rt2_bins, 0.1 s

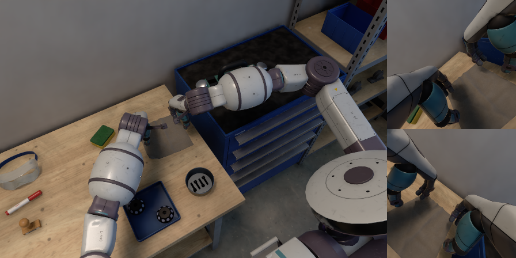R 790 158 74, 1 -1 -100, 100 8 1, 50, tips 21 23 153, 30 93 155, 6 93 155. L 805 316 59, -1 -1 -100, -97 24 1, 50, tips 22 -23 153, 30 -93 154, 6 -93 154. Camera 121 438 1032, 51 -26 -82, -49 -87 -3

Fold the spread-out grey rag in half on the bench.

0 130 129 125 128 128 127 149 128 128 128 128 128 128 128 128 128 129 128 128 128 128 127 148 128 128 128 128 128 128 128 128 128
